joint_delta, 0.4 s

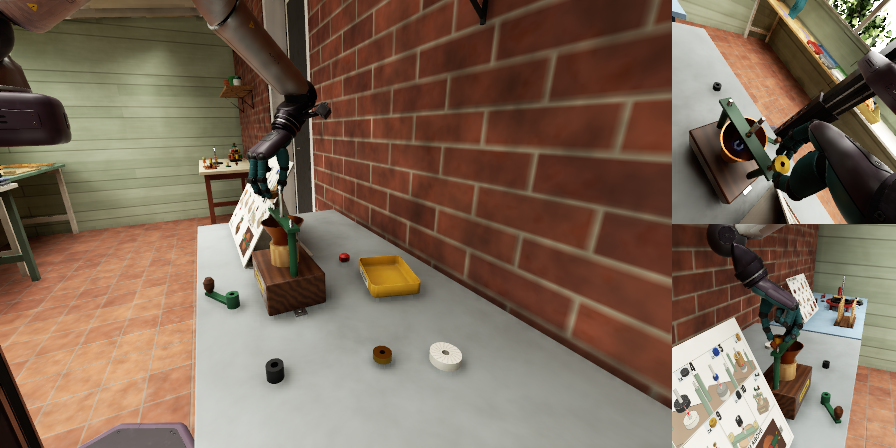R joints 49 75 51 75 -57 95 -173, 464 -213 213, 0 0 -100, -100 -7 0, 22, tips 13 28 124, 23 64 125, 6 66 126, -10 43 56, -22 42 51. Torso joints 918. Base. Camera 93 -791 348, 67 68 -31, 71 -71 -2

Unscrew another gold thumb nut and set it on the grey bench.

R500498501500501502500485t501510498i500498499m500492497r500499500l500500500 B500500500
